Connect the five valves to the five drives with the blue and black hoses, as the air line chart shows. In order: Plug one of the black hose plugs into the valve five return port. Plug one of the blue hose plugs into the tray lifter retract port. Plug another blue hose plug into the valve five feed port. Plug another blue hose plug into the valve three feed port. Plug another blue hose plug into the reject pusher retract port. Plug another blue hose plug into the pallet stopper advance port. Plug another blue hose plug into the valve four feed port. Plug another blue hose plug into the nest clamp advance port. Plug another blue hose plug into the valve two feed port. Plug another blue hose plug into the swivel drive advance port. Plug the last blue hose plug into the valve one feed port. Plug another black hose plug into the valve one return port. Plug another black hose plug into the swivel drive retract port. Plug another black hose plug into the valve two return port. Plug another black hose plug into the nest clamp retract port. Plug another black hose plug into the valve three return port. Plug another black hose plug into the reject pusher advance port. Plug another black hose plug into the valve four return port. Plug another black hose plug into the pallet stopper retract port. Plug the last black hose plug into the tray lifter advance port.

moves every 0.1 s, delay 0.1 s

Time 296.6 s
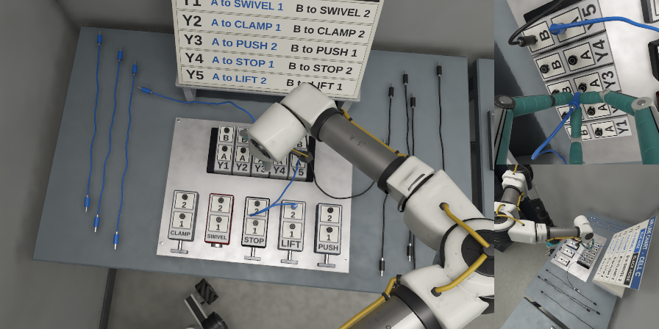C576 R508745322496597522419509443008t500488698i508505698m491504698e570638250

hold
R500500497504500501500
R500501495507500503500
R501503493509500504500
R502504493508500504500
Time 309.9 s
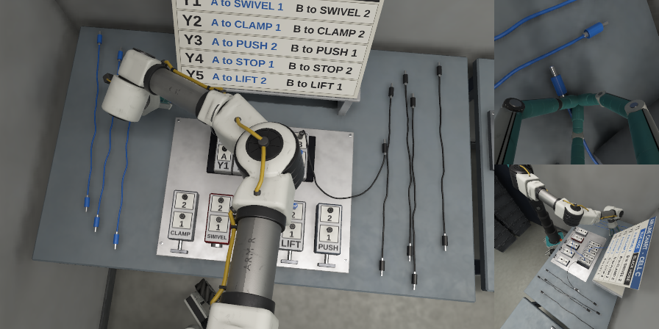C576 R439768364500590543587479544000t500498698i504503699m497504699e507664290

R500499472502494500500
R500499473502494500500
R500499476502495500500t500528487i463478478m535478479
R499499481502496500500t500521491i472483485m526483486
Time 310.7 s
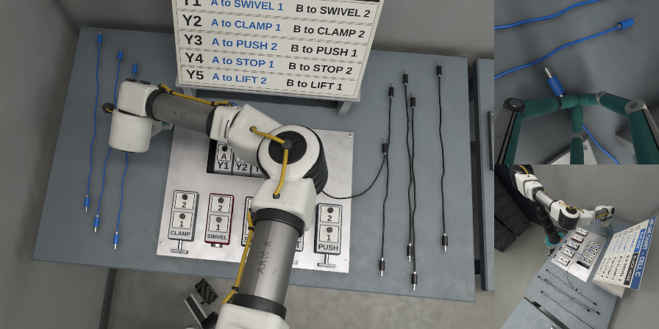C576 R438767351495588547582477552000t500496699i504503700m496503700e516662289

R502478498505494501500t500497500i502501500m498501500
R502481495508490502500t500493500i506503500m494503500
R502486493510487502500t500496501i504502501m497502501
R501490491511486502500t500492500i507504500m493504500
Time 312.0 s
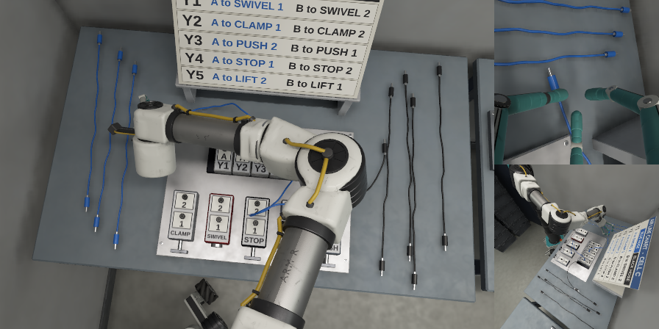C576 R438757349477576560568468566025t500481699i516510700m483510700e530658284

R499498499500492500500
R499499500501487500500
R498500500501482500500
R498500500501479500500
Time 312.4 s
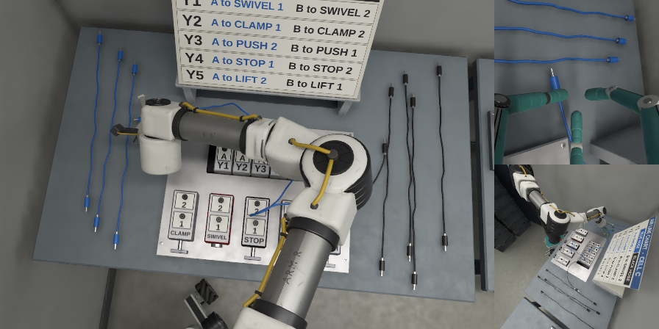C576 R437757349472576558561467573025t500481699i516510700m483510700e532657283

R497500500501478500500
R497500500501478501500
R496500500501478501500
R497502500501479501500e502494500
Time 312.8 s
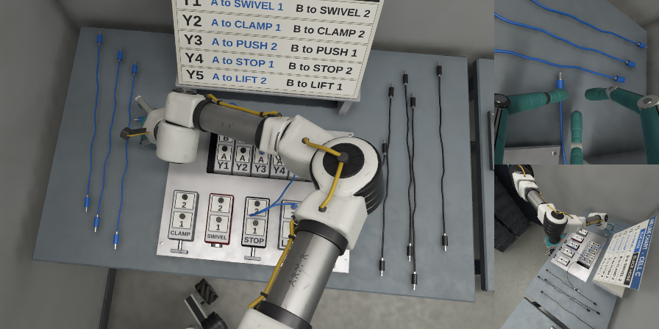C576 R435758348458576549540467585025t500481699i516510700m483510699e535655282

R497503500502480501500
R497504501502481501500
R497504502502482500500
R497504502502483500500i501500500
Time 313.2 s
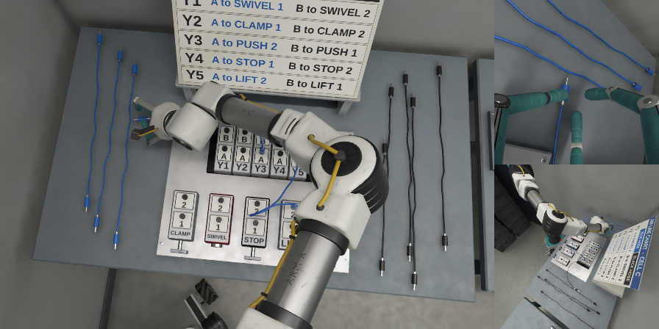C576 R434760348447576539519466592026t500481699i516510700m483510699e536654282

R496504500502483501500
R494503498502484501500e506535488
R492501497502486502500e505542485
R496501498502490501500e505545482
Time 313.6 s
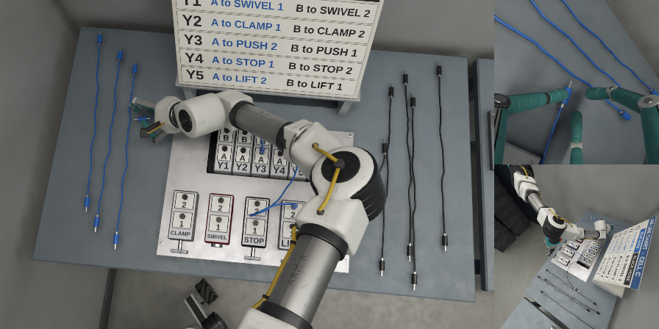C576 R432762349441575529501465593026t500481699i517510700m483510700e537662280

R501501499e504536485
R504500500501498500500
hold
R500498499
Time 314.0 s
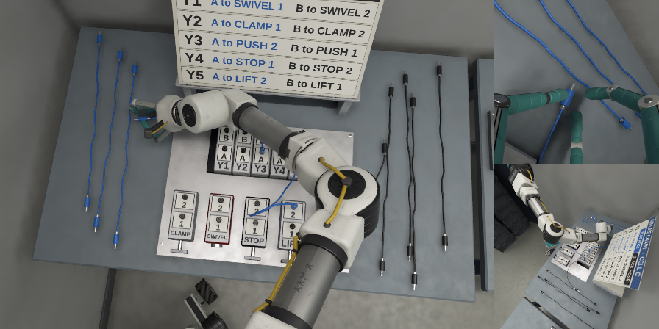C576 R432763349438574526495463593026t500481699i517510700m483510700e538673275

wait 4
R498498498
hold
hold
hold
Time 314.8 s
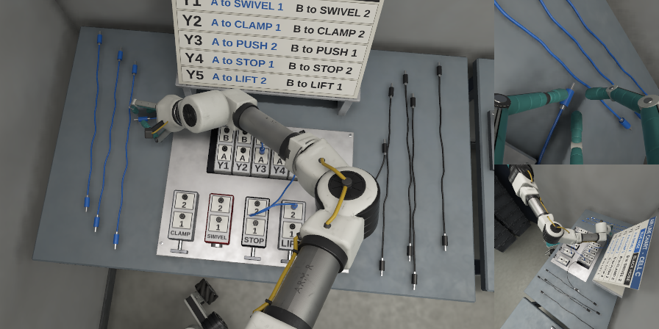C576 R432763349438574526495463593026t500481699i517510700m483510699e538673275

R497502498499501500500i499500500
R495506498
R494508498499502500500
R495508498t500501500i498499500m501499500
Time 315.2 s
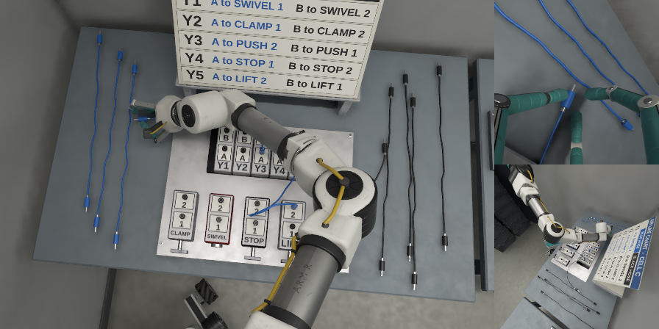C576 R431764349438574526496464593026t500481699i517510700m483510699e538674275

R497507498499501500500i499500500
R499506498t500502500i498499500m502499500
R500504498t500502500i496497499m504498499
R500504498500500500500t500504499i492495497m507496498
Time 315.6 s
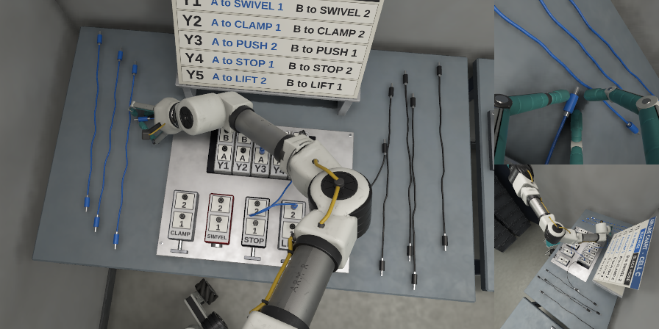C576 R430767348438574526497465594021t500484699i515509700m485509699e536676275

R500504499t500504499i493496497m507496498
Ri495497498
Ri498499500
Rm503496499
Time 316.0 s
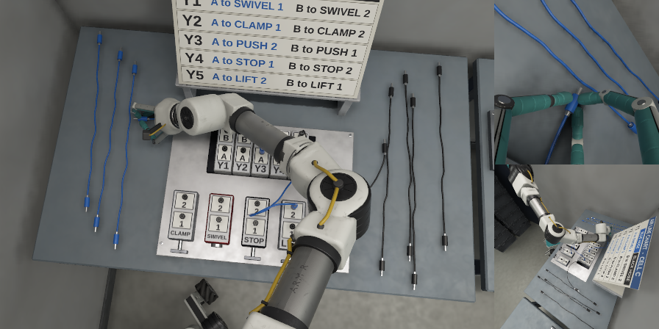C576 R430767348438574525497465594009t500488698i507504697m489508698e536677275

Rt500501500i499499500
Rt500502500m504495498
hold
hold
hold
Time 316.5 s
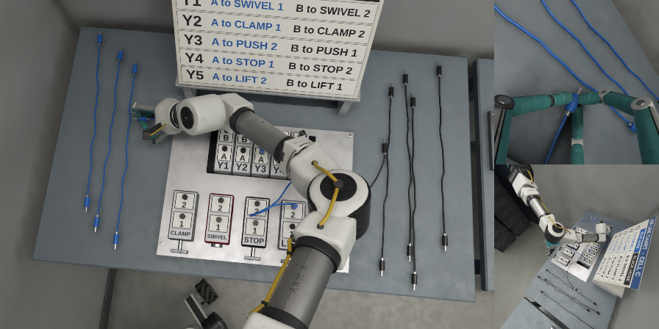C576 R430767348438574525497465594009t500488698i507504697m489507698e536677275

R501500498i498499499
R501497498
R500493498
R500489498
R500484496500503500500t500501500i501501501m501497500
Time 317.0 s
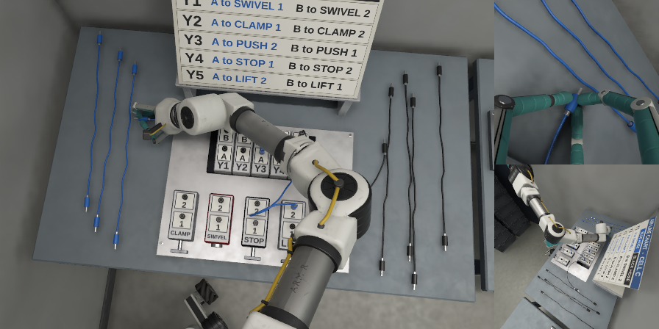C576 R430767348438574525497465594008t500487698i506503697m489507698e536676275

R502481493499506499500
R503475489498511498500t500502500
R505471485497514498500m503496499
R508468482497515497500t500503499i499499500
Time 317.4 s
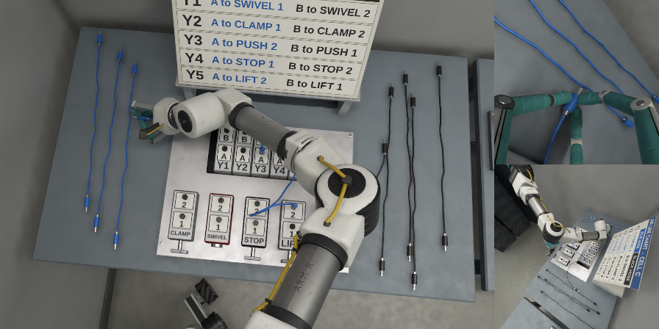C576 R431762347441575528502466594010t500487699i507504697m488506699e539671276

R510468479497515497500m504497499
R513469478497514497500
R515470477497514497500
R515472478498513497500
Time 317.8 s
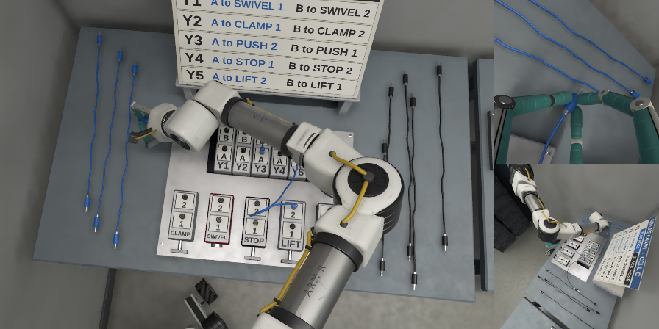C576 R435751342448578536518469593009t500487699i506504698m489506699e544660275

R513476480498511497500
R509481484498508498500
R507486488498506498500
R504491492
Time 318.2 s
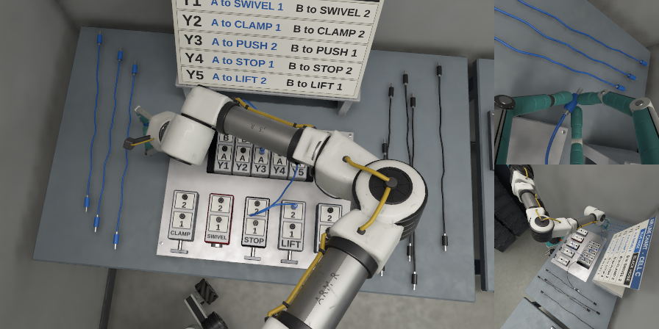C576 R440743336456580541529470591009t500487699i506503698m489506699e549654273

hold
hold
hold
hold
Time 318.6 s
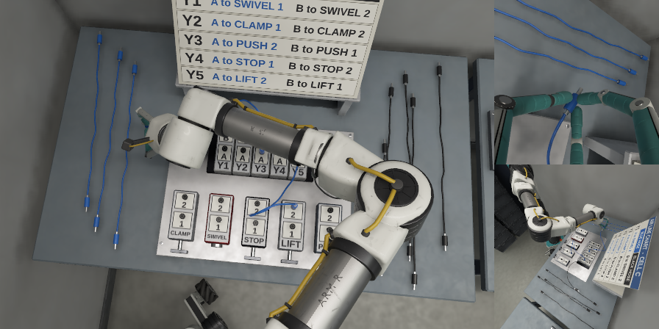C576 R441741334458581541532471590009t500487699i506503698m489506699e550653272

hold
R505494494500503500500
R513489490499505499500
R523482485499509499500
R531478481498511499500
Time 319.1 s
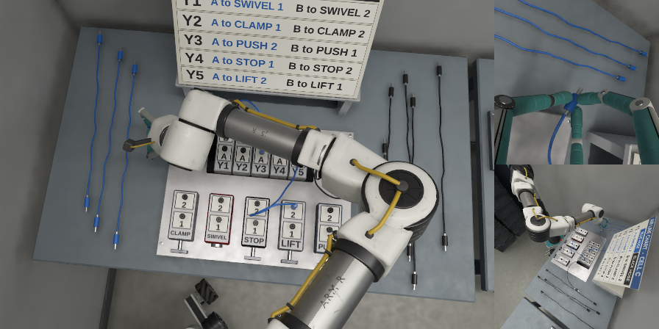C576 R444740333460581542535471589009t500487699i506503698m489506699e551652271

R535475478498513498500
R537475478498514498500
R537474479498514498500
R537474481497514498500
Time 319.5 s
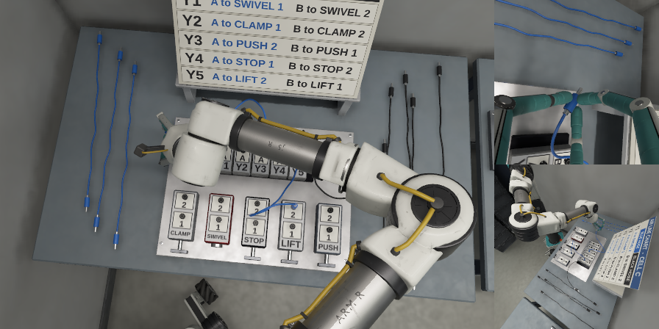C576 R457732326468583546548472584009t500487699i506503698m489506699e558643265

R538476481498513498500
R540479481498512498500
R543484482499511499500
R545488484499510499500
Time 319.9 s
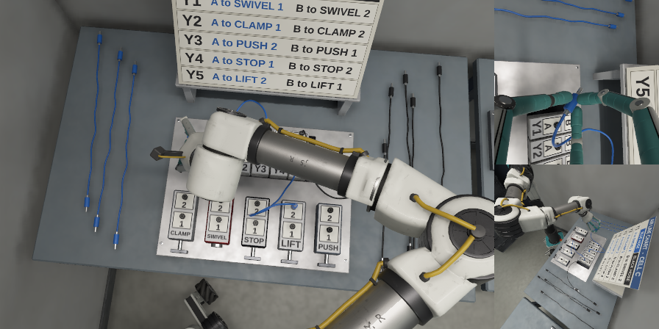C576 R471724321476584548559473576009t500487699i506503698m489506699e565634257

R546492485499509500500e518471462
R546494486499508500500
R546495486500508500500
R546495486500508500500
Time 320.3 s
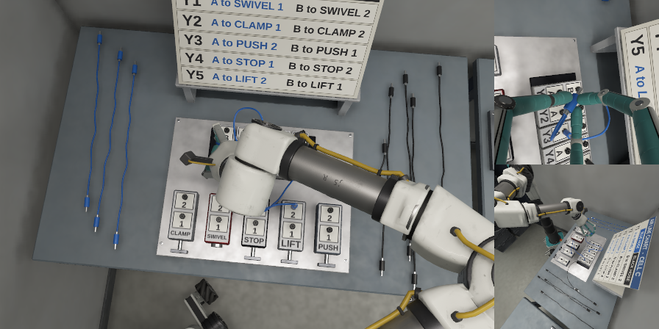C576 R487722316482585550567474569009t500487699i506503698m489506699e571624244

R545495486500508500500
R546495486500507500500
R546495486500507499500
R546496485500508499500e504478462
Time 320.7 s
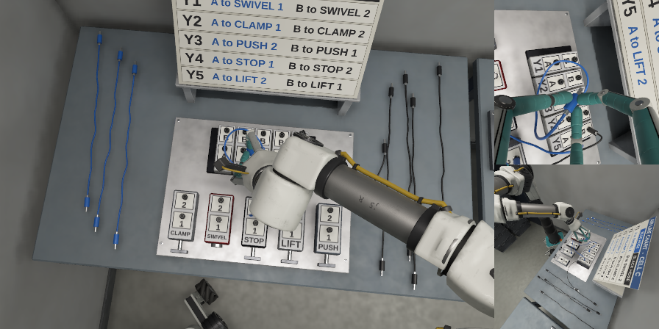C576 R503721312486585551573474563009t500487699i506503698m489506699e575614231

R545500482501508500500
R543504480501508500500
R541509476502508500500
R540512475503509500500m504496498
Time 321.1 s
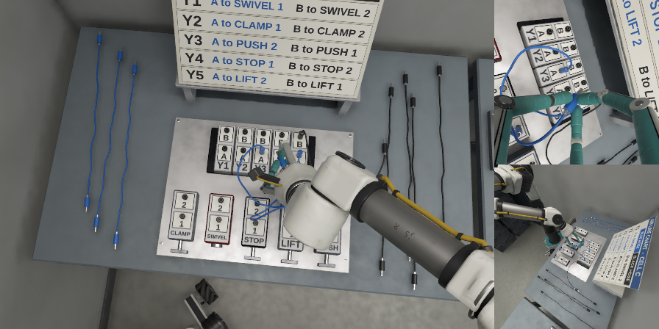C576 R519721307491584553579473556009t500487699i506503697m489506699e576607218

R539515474504509500500
R538515474504509500500
R537516474504508500500e508514461
R537516474504508500500
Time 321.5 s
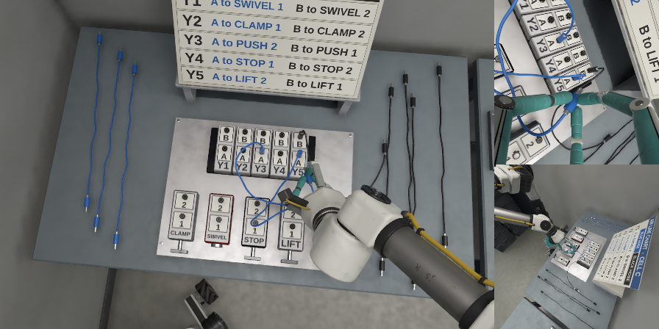C576 R533726299497581558584471546008t500487699i506503697m489506699e578607205

R533520474505508500500
R528525475505507500500
R520532477506506499500
R514537479506505499500
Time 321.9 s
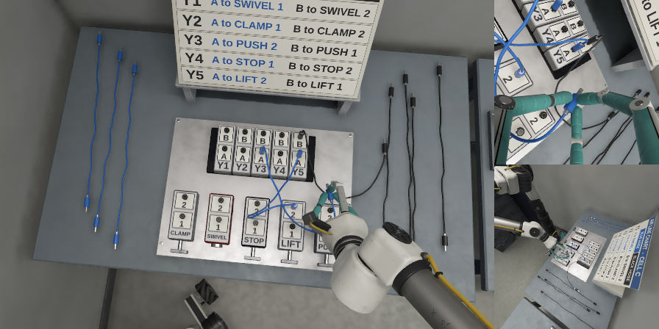C576 R545733290501578563588469537008t500487699i506503697m489506699e580615190

R508539483505505499500
R505537487504504499500e502547480
R501530493
R499523496
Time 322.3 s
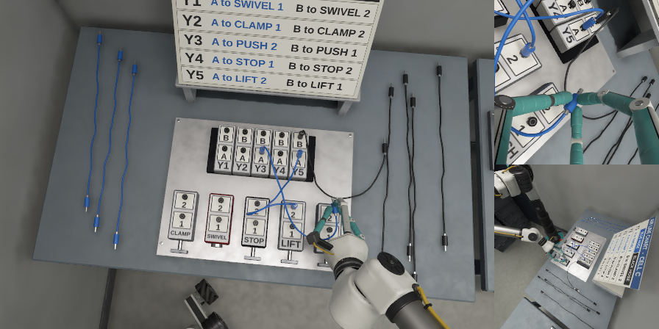C576 R549746285505573568589466530008t500487699i506503697m489506699e582634177

R498512499500500500500
R498506499
hold
hold
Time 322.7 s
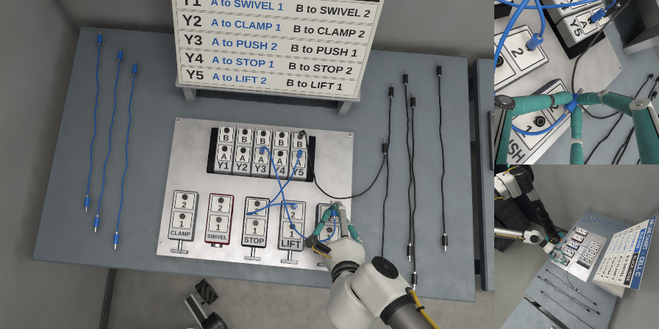C576 R549751285505573568589466530008t500487699i506503697m489506699e582640176

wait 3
R499499501
R499499502
hold
hold
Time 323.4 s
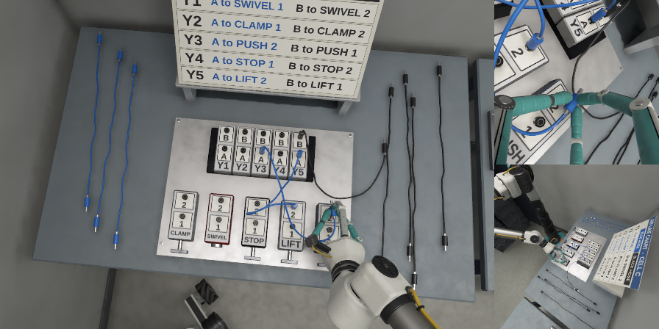C576 R549751285505573568589466530008t500487699i506503697m489506699e582640177

hold
R500503499502494500500
R501506499504487500500
R501509498504484500500
R501509498504485500500
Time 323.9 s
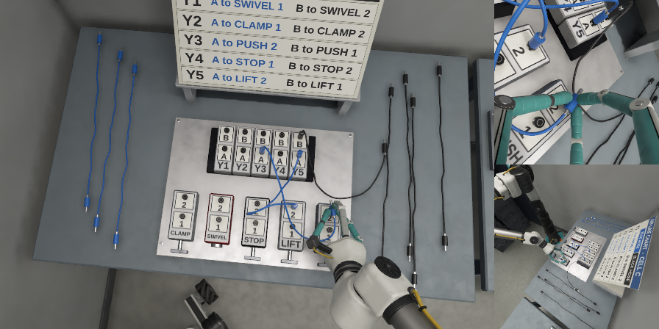C576 R549752285501572569587465534008t500487699i506503697m489506699e582639176

R499508499
R499506500501495500500t500502500m502497499
R498504499t500501500m501499500
R499505499t500499500m499500500
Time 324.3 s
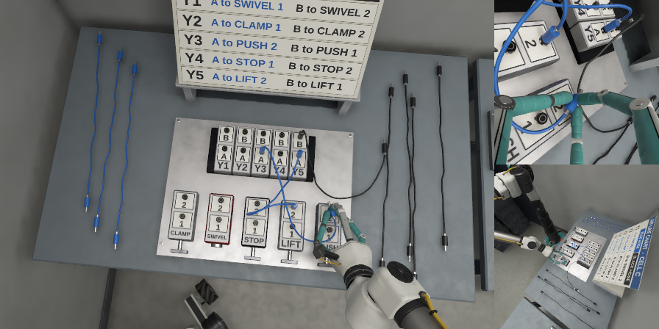C576 R549755285492569572582464544008t500487699i506504697m490506699e582639176

Rt500498500i501500500m498500500
Ri499499500
R499502500t500500499
Rt500501500i496497499
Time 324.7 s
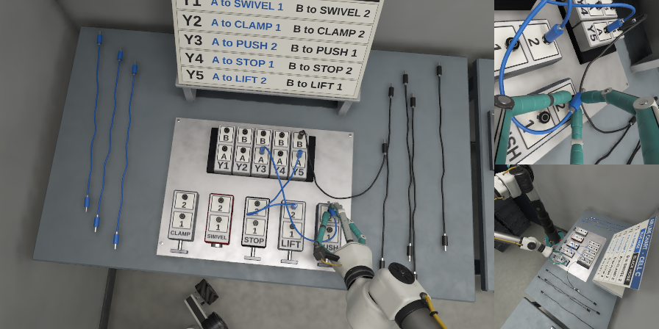C576 R549756284491569572582464545014t500486699i511507698m488507699e582639176

Rt500501500i495496499
Ri495496498
Ri494495498
Ri493495498
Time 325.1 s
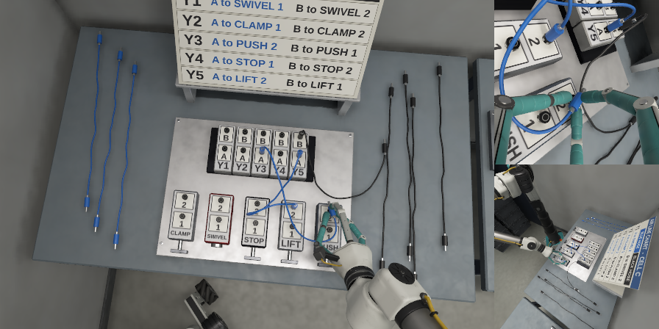C576 R549756284491569572582464545014t500487699i511507698m488507699e582639176

Ri493495498
Ri492494498
hold
Rt500499500i494495498m499501500
